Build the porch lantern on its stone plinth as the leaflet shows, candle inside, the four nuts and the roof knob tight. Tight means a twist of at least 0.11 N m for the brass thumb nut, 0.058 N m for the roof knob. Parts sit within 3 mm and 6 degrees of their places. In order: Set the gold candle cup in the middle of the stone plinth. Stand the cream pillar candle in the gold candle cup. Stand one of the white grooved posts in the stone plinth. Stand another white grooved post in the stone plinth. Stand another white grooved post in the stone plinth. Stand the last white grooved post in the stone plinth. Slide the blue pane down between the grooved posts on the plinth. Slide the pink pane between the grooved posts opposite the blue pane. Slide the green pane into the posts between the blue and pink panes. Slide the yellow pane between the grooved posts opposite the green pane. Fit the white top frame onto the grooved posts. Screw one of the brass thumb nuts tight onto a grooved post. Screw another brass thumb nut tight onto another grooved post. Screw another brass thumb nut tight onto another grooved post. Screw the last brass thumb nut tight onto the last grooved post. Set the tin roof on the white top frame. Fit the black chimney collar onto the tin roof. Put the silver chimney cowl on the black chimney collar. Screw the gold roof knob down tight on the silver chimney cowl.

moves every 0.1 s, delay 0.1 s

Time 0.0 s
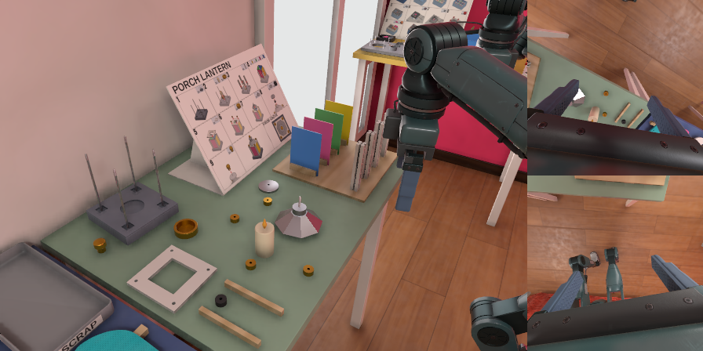C534 R617592455500600500528500596110e659570508 L556594381500600500472500404110e586553314

hold
R500498500 L500498500
R500493500e500493500 L500492500e500493500
R500486500e500485500 L500485500e500485500
R500479500e500480500 L500480500e500480500
R500475500e499477499 L500475500e500478501
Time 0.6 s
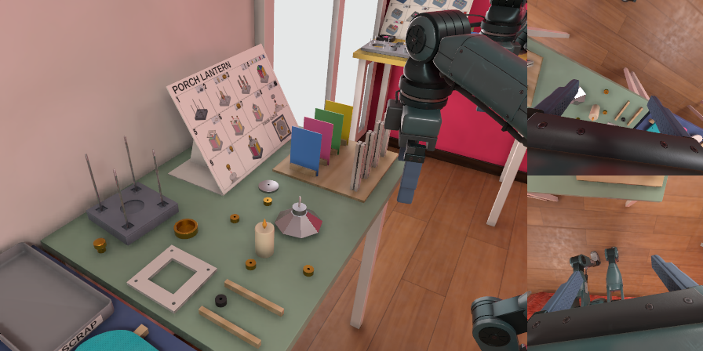C534 R617587455500600500528500596110e659567508 L556589381500600500472500404110e586549314

R500476500e499478499 L500475500e500478501
R500479500e500479500 L500479500e500479500
R500479500e500479500 L500480500e500479500
R500480500e500480500 L500481500e500479500
R500479500e500479500 L500479500e500479500
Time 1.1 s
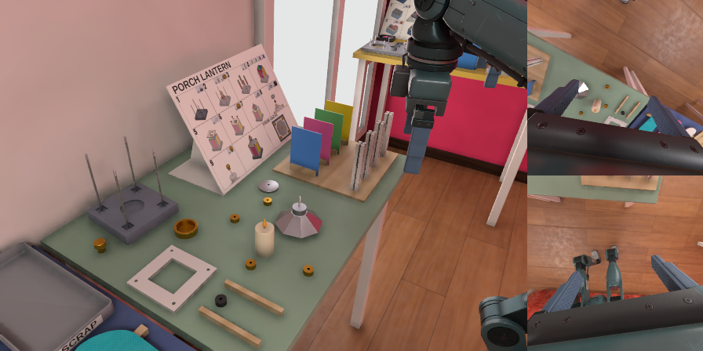C534 R617574455500600500528500596110e658555507 L556576381500600500472500404110e586537314

R500480500e500479500 L501480500e500480500
R500481500e500480500 L500481500e500480500
R500480500e500480500 L500480500e500480500
R500482500e500481500 L500482500e500481500
R500487500e501484501 L500487500e499484499
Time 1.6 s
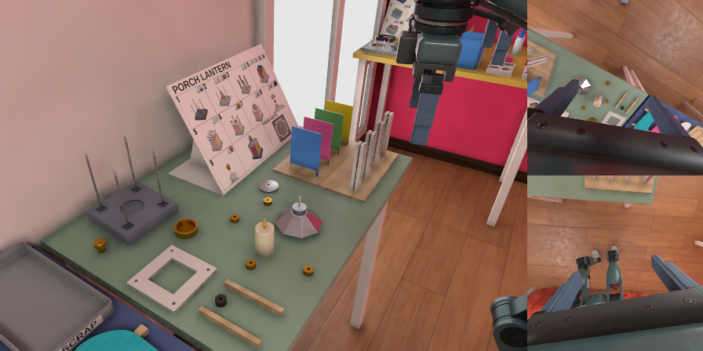C534 R617563455500600500528500596110e658543507 L556565381500600500472500404110e586526314

Re501491501 Le499491499
R500499500
hold
hold
hold
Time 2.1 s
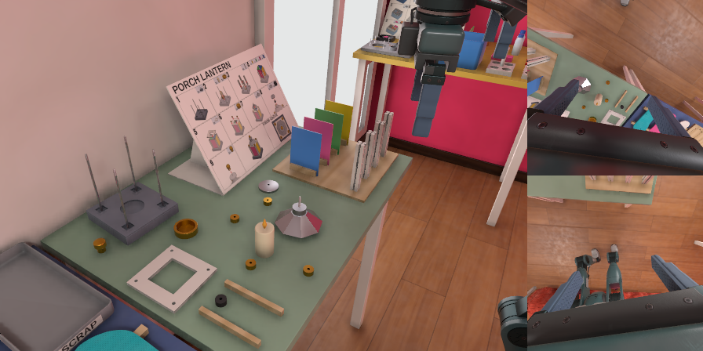C534 R617561455500600500528500596110e659539508 L556563381500600500472500404110e586522314

hold
B502502495
B505506486
B509510475
B513514464
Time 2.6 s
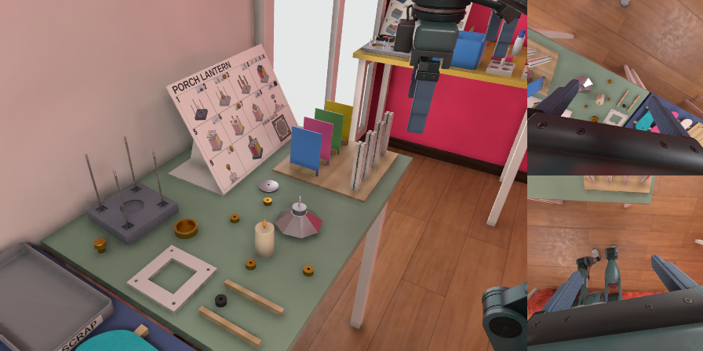C534 R617560456500600500530500595110e660539507 L554562383500600500469500405110e584522315

B517517455
B520520447
B523522439
B525525433
B527526429
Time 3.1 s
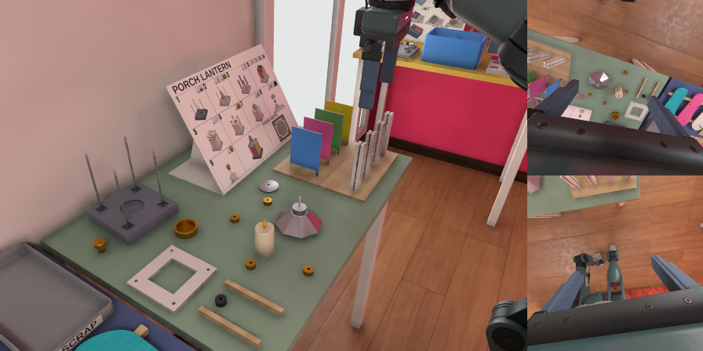C534 R620560462500600500549500587110e672539504 L544562403500600500451500413110e561521329

B528528425
B529528424
B529528423
B528527426
B527526428
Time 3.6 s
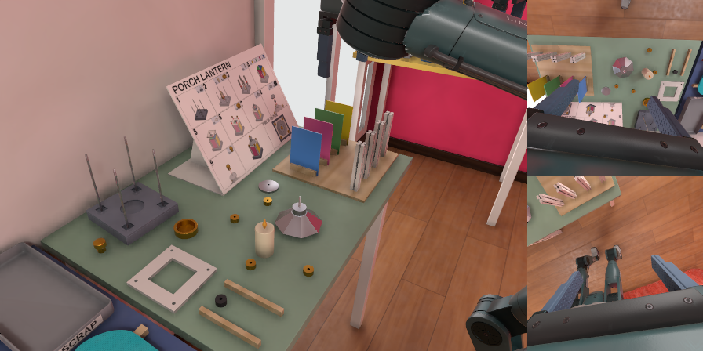C534 R627560469500600500572500569110e688539494 L537562435500600500428500431110e532521358

B526525432
B524523438
B520521445
B517518453
B514514463
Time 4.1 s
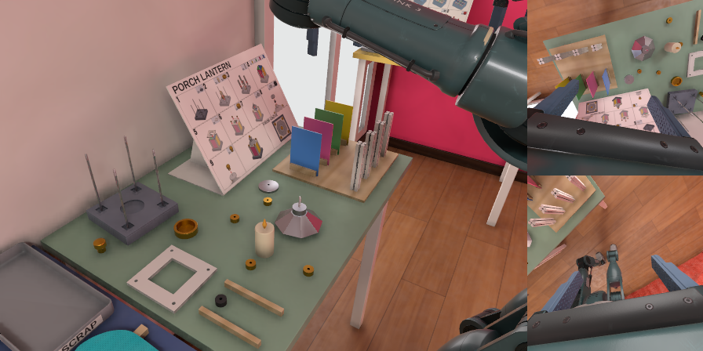C534 R633561473500600500587500550110e700539483 L538563462500600500413500450110e514521390

B510510474
B505506484
hold
B500500499
B501500499
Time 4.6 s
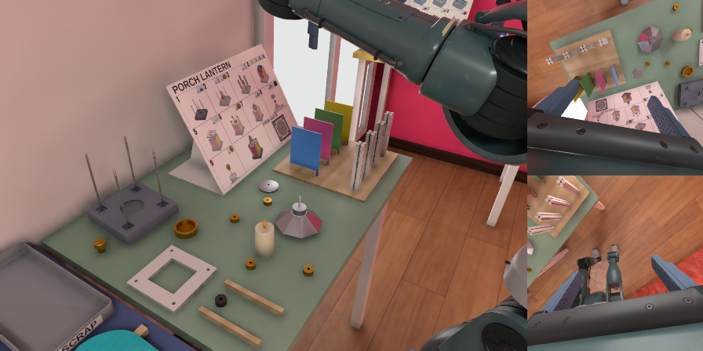C534 R636560474500600500590500544110e703539478 L540562469500600500410500456110e510521402

B502502496
B502503494
B502503493
B503503492
B504504491
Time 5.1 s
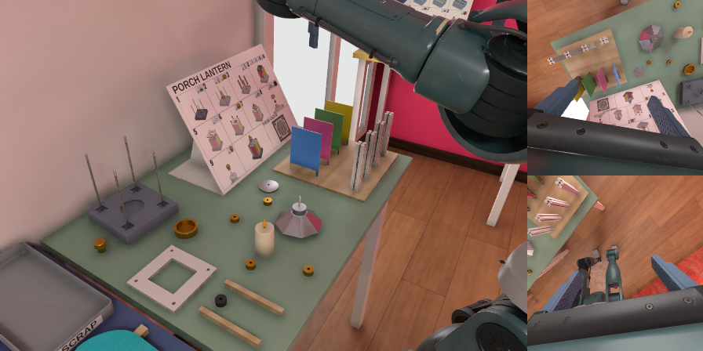C534 R636560474500600500591500542110e704539477 L540562471500600500409500458110e509521404

B504504489
B504504488
B504505487
B505506486
B506506485
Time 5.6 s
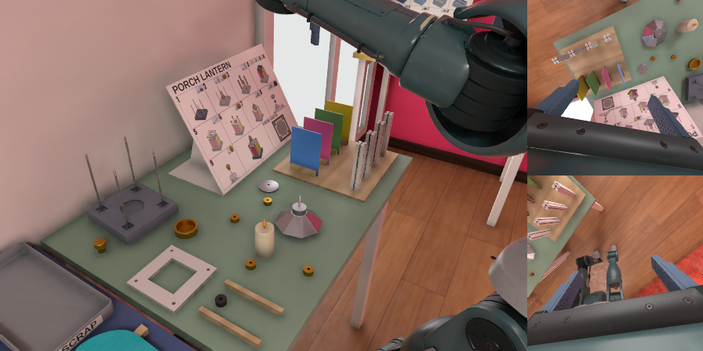C534 R638560475500600500593500538110e705539475 L542562476500600500407500462110e508521410

B506506485
B505506485
B506506484
B506506483
B506507483
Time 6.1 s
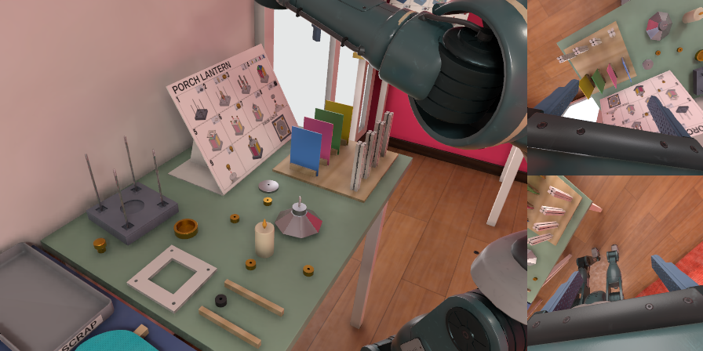C534 R640560475500600500595500532110e707539471 L544562483500600500405500468110e506521419

B506507482
B506507482
B506506483
B506506484
B506506484
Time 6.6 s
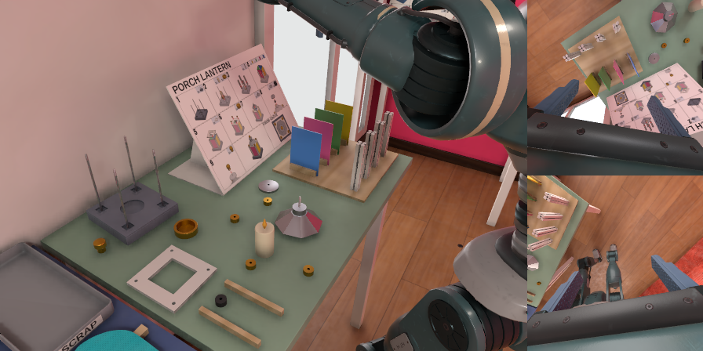C534 R642560476500600500597500526110e709539467 L547562490500600500403500474110e505521428

B506506484
B506506485
B505506486
B504506487
B504505488
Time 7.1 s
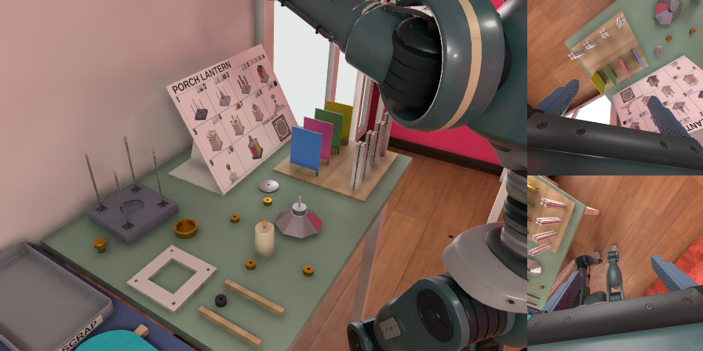C534 R644560476500600500598500520110e710539463 L550562496500600500402500480110e504521437

B504504488
B504504489
B503503491
B503503493
B502502495
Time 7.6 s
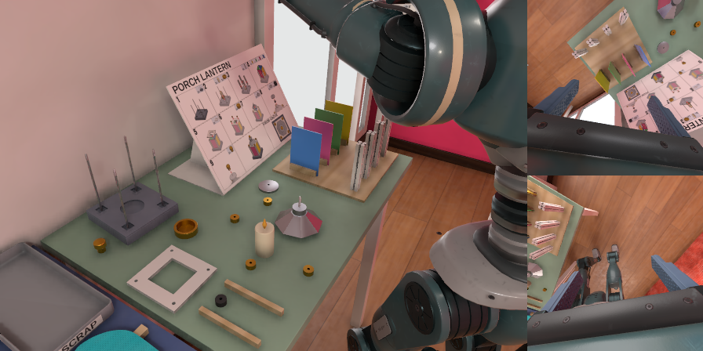C534 R645560476500600500599500516110e711539460 L552562499500600500401500484110e504521443

B502502496
B501501497
B500501498
hold
hold
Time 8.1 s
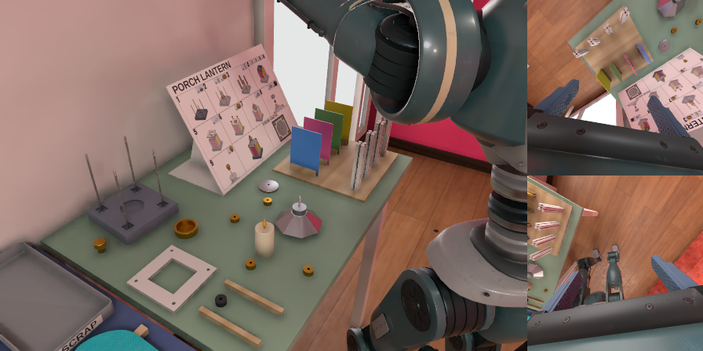C534 R646560476500600500599500515110e711539460 L552562500500600500401500485110e504521445

hold
hold
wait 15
L495501496500496500500
L490502492500491500500
L485503487500487500500
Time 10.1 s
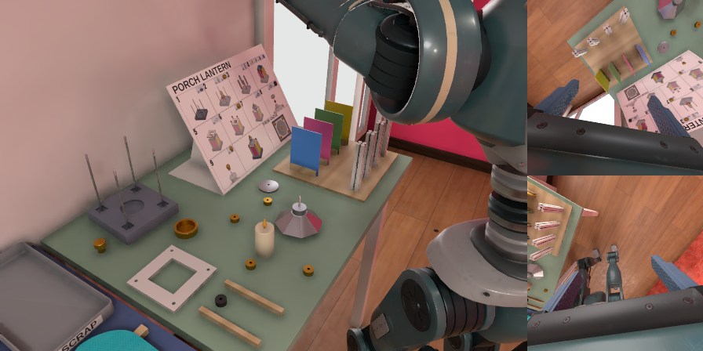C534 R646560476500600500599500515110e711539460 L551563499500600500402500481110e503522444

L482504484500485500500
L480504484500484500500
L479505484500483500500
L479506484499483500500
L479506484499483500500
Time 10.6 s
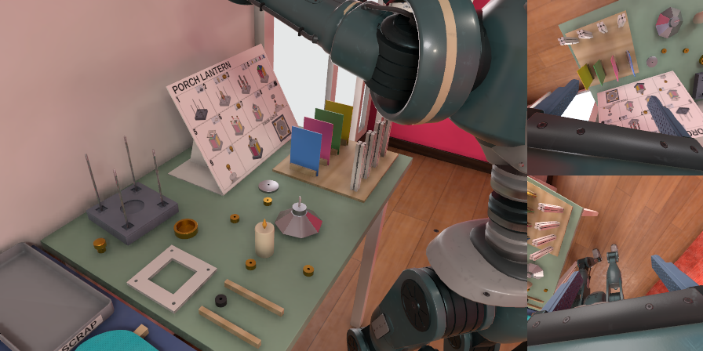C534 R646560476500600500599500515110e711539459 L541565491500600501412500452110e493523436

L479507483500483500500
L478508483500484500500
L478508483500484500500
L478509483499483500500
L478510483499483500500
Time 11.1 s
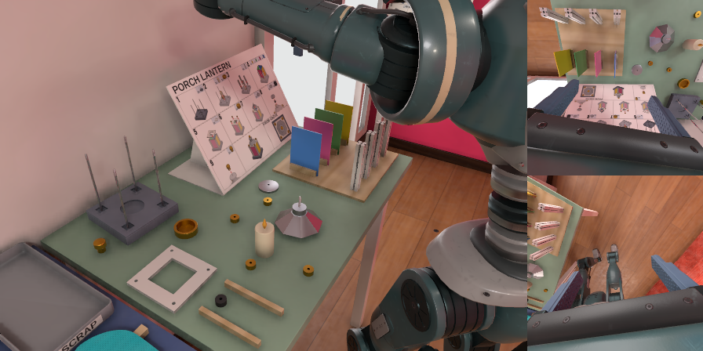C534 R645560476500600500599500515110e711539459 L529569481500600501432500427110e483526425

L477510482500483500500e486504475
L476510482500484500500
L476510482500484500500
L477511482500483500500
L477511482500483500500
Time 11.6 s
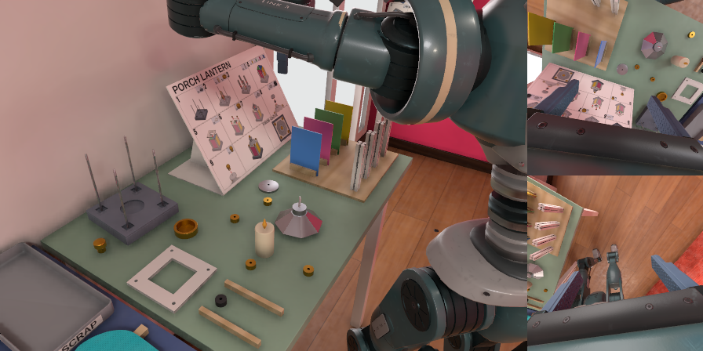C534 R646560476500600500599500515110e711539459 L516575471500600500459500409110e475530411

L476511482499483500500
L475512482499483500500
L476512481500484500500
L479510482500485500500
L487506489500491501500
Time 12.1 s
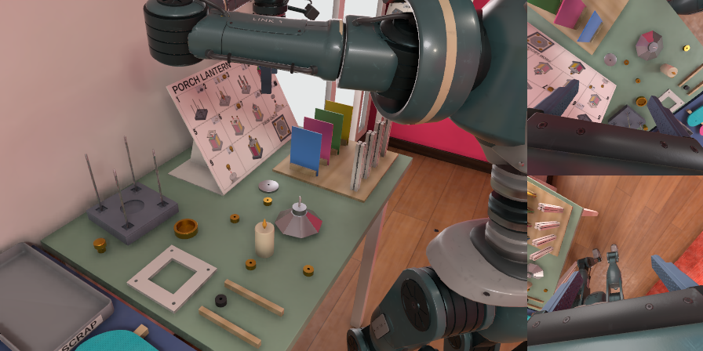C534 R645560476500600500599500515110e711539459 L502581461500600500490500400110e471536395

L496502496
hold
L500500500499500500500
hold
hold
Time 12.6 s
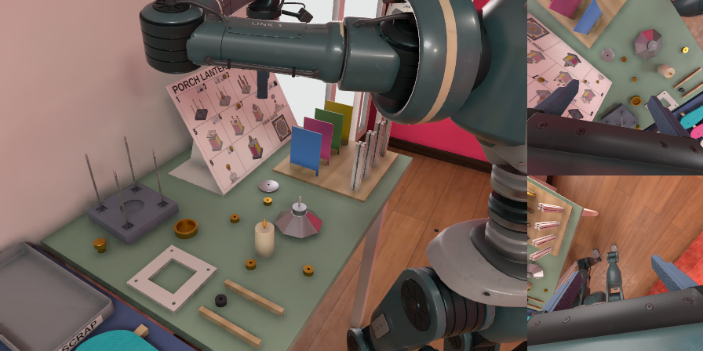C534 R646560476500600500599500515110e711539459 L500582459500600500496500400110e470537391

L490506492500493500500
L478512483501485500500
L474514479501483500500
L474513479500483500495
L474515480500483500500
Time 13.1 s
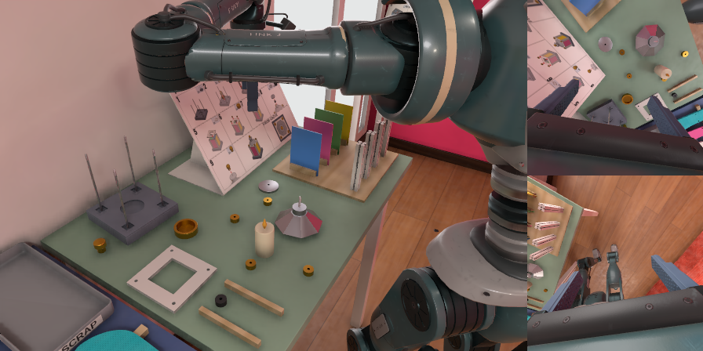C534 R645560476500600500599500515110e711539459 L491587452500600500516500401110e469540382

L474517480500483500491
L473519480500483500500
L472521480500484500496
L473522478500484500500e507509476
L474522478500483500495e506509477
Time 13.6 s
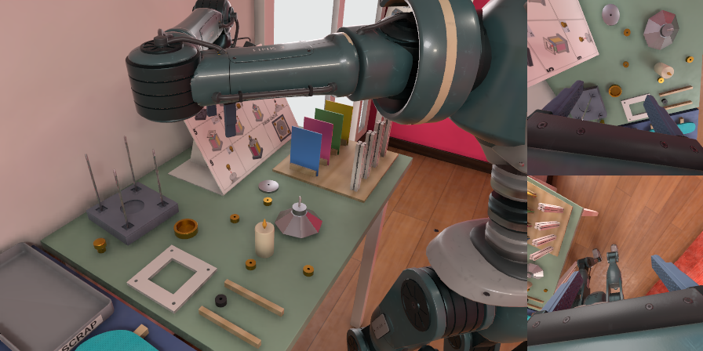C534 R645560476500600500599500515110e711539459 L476598440500600500547500412097e471544367

L472522478500483500500e507507479
L471522477499483500495
L472522477500483500500
L473523477500484501500
L479518482500488501500
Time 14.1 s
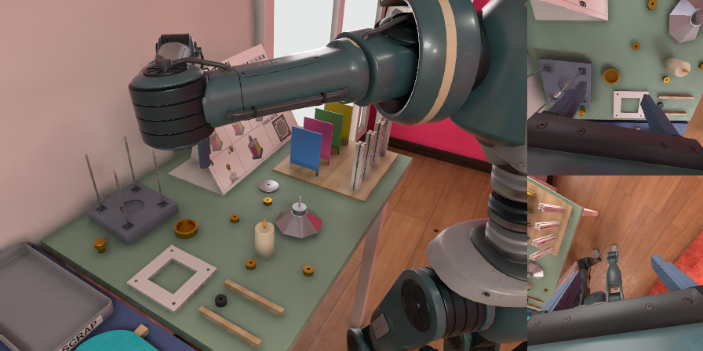C534 R645560476500600500599500515110e711539460 L461610428500600500573500432087e475547355

L485512488500492500500
L493505494500496500500
L498501498500499500503
L500500500
L500500501500500500495
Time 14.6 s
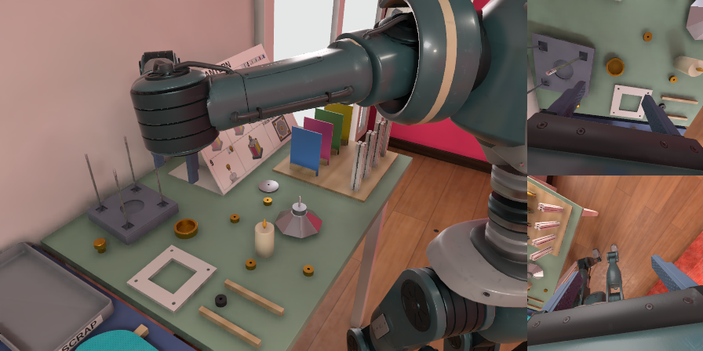C534 R646560476500600500599500515110e711539460 L455615423500600500580500440090e476548352

hold
hold
hold
L501512500500500500496
L501525501500500500490e498502505
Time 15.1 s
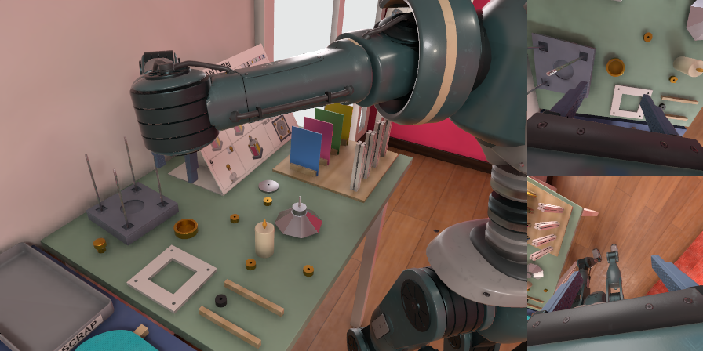C534 R646560476500600500599500515110e711539460 L456615423500600500580500440082e476548352

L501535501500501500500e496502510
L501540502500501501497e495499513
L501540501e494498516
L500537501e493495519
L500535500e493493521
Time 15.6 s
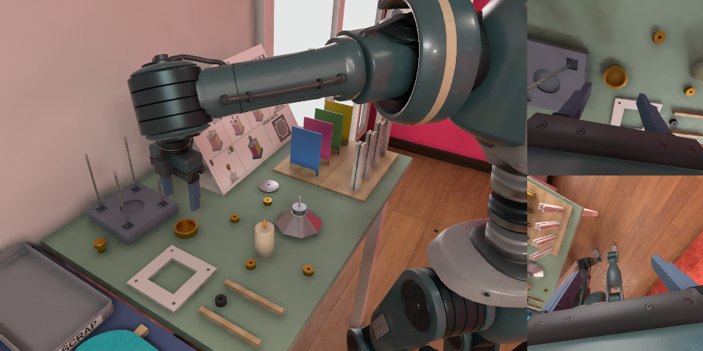C534 R645560476500600500599500515110e711539460 L456636424500600499580500439072e474547359

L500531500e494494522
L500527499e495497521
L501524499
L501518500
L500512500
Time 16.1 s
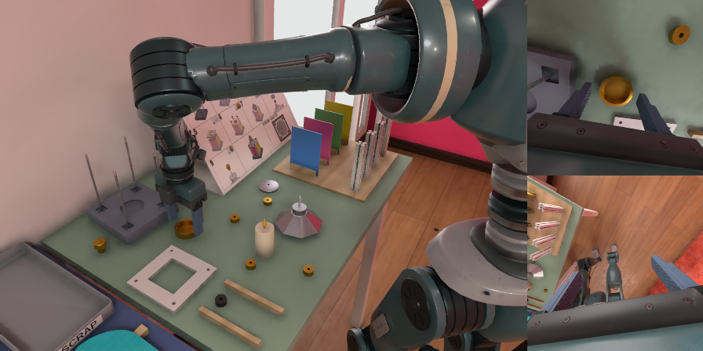C534 R645560476500600500599500515110e711539459 L456652424500600499580500439072e471545371

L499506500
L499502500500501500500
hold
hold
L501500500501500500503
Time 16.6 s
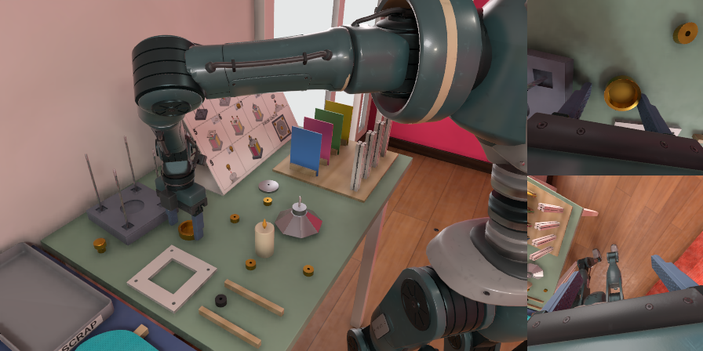C534 R646560476500600500599500515110e711539459 L456654424500600499579500439072e470545373

L502500500501500500495
L502500500500500500500
L502500500500500500492
L503500499
L504500498
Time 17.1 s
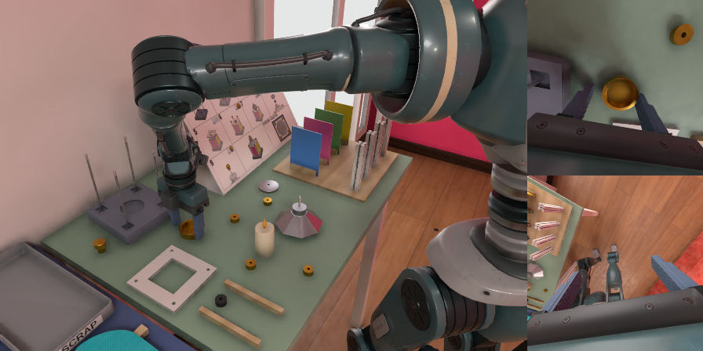C534 R646560476500600500599500515110e711539459 L457654423500600500579500439066e470545373

L503500498
L502500499
hold
L500500500500500500503
L500500500500500500474
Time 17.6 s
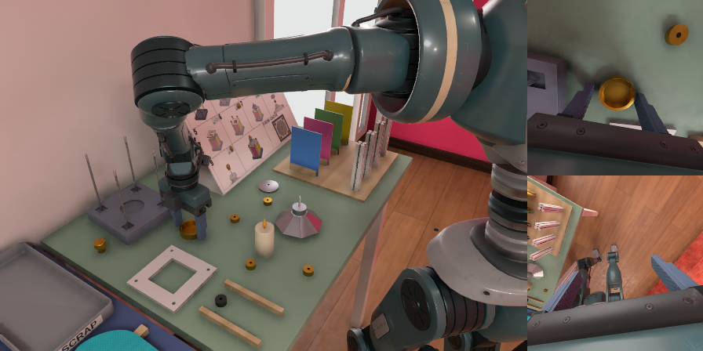C534 R646560476500600500599500515110e711539459 L459654423500600500579500439066e470545372

hold
hold
hold
hold
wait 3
L500493499
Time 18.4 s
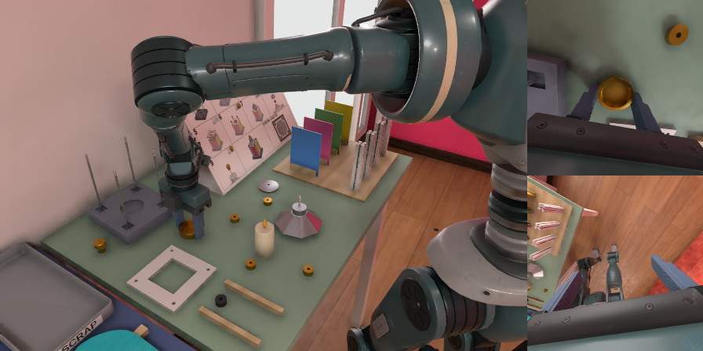C534 R646560476500600500599500515110e711539459 L459654423500600500579500439052e470545372

L500485498
L499478497
L499473497
L498472497
L497473496e504495483
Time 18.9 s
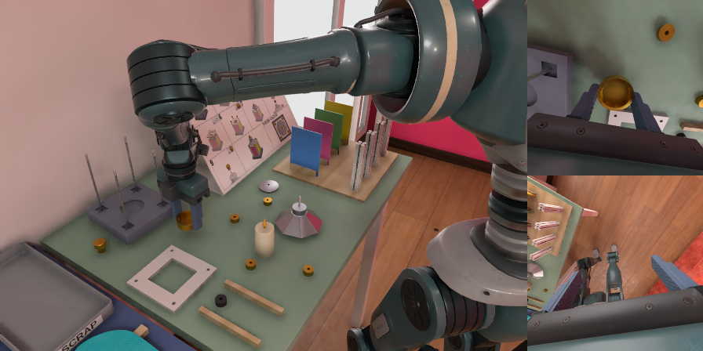C534 R645560476500600500599500515110e711539459 L458645422500600500579500439052e472544364

L495474496
L493473496
L489473496
L485473497
L482476500
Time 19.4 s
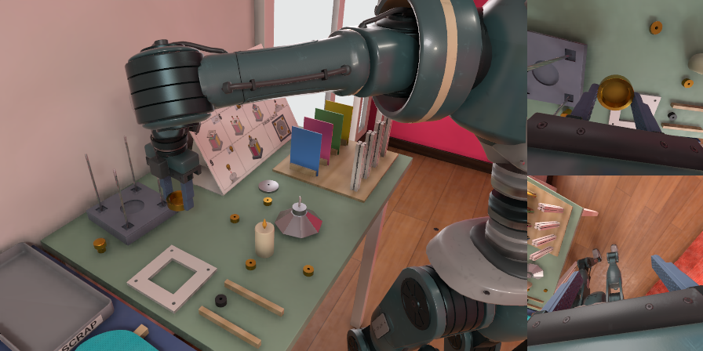C534 R645560476500600500599500515110e711538459 L455630420500600500579500439052e475542355

L480481503
L480489506
L480495510
L478499515
L476500518
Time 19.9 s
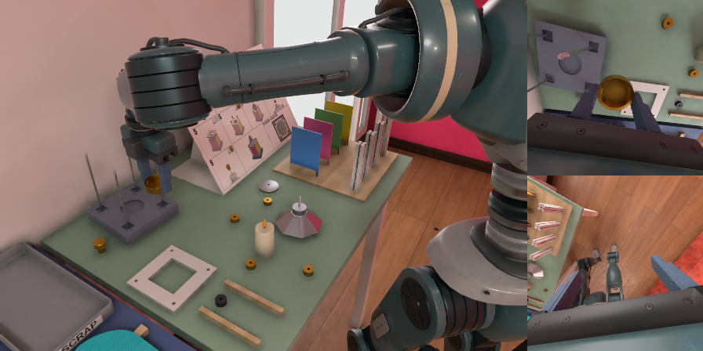C534 R645560476500600500599500515110e711538459 L444621422500600500579500439052e474542357

L475500519
L474499518
L477499516
L481501515
L483507513
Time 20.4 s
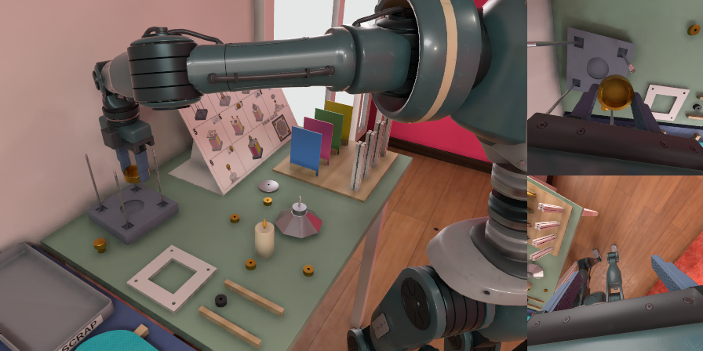C534 R645560476500600500599500515110e711538459 L430621432501600500579500439052e470543373

L485513510
L488518508
L492520506
L496519503
L499516500
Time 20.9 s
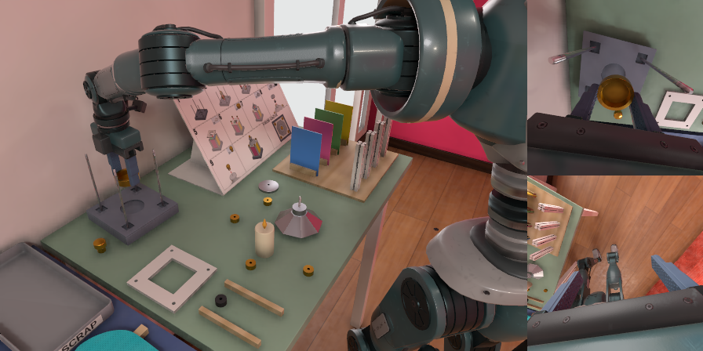C534 R645560476500600500599500515110e711538459 L423629437500600500579500439052e470546386

L500514500
L500513500
L500513500
L500513500
L500512500
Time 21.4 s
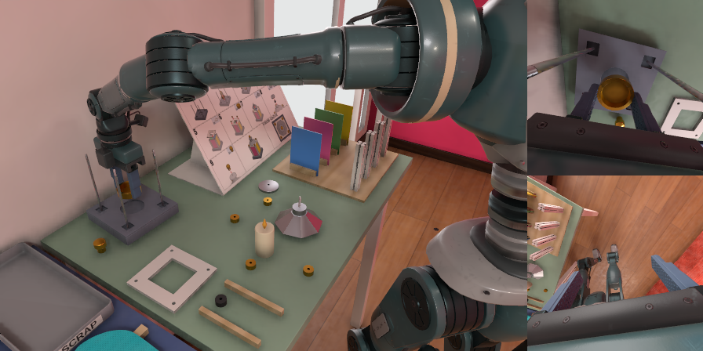C534 R645560476500600500599500515110e711538459 L423637437500600500579500439052e470548390

L500510501
L500508500
L500505501
L500502500
L500500500
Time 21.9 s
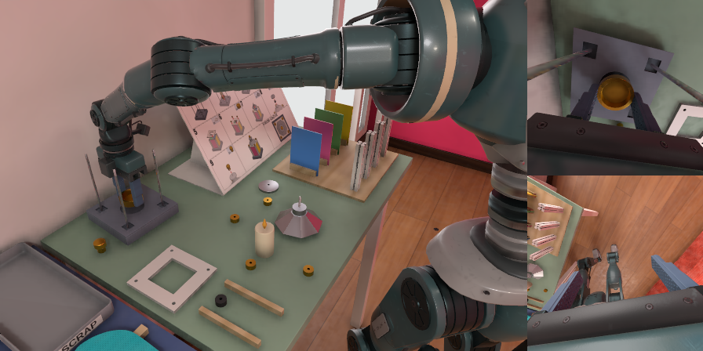C534 R645560476500600500599500515110e711538459 L423643438500600500579500439052e470551393

hold
hold
L500501500
L499503499
L499504499
L499505500
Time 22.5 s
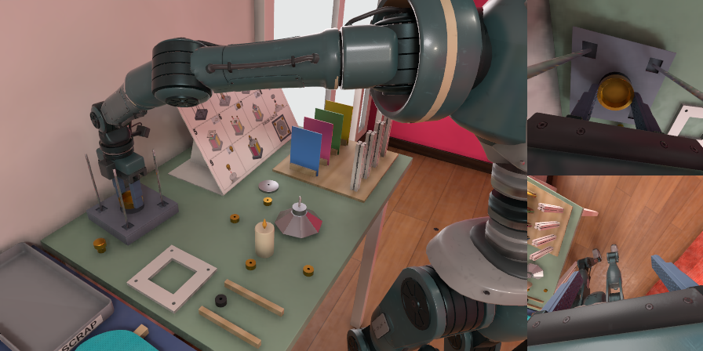C534 R645560476500600500599500515110e711538459 L422644437500600500579500439052e471551393

L499504500
L500503500
L500502500
L501503500
hold
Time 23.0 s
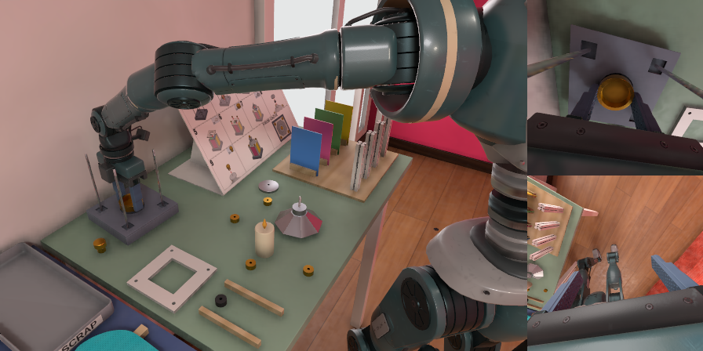C534 R645560476500600500599500515110e711538459 L422646437500600500579500439052e471553395

L500501500
L500501499
hold
L500500500
hold
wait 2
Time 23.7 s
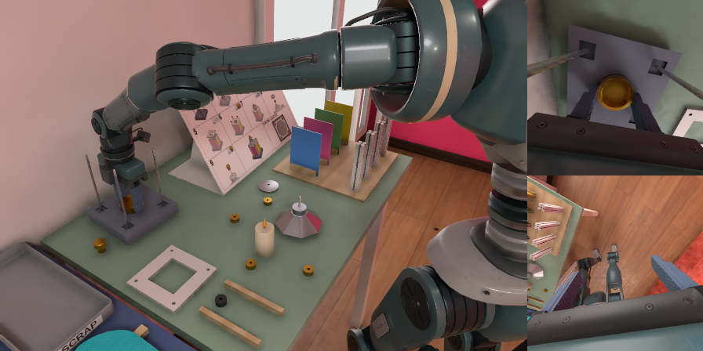C534 R645560476500600500599500515110e711538459 L422647437500600500579500439052e471553395

L500500500
hold
L500501500
L500501499
L500501500
L500501500
L500501500
L499501500
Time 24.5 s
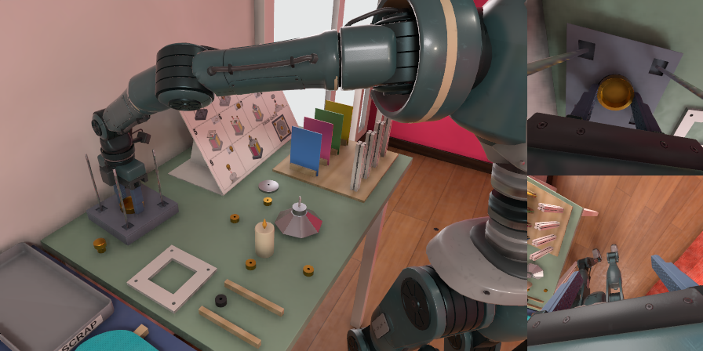C534 R645560476500600500599500515110e711538459 L422648437500600500579500439052e471554395

hold
L500501501
hold
hold
L501501500
hold
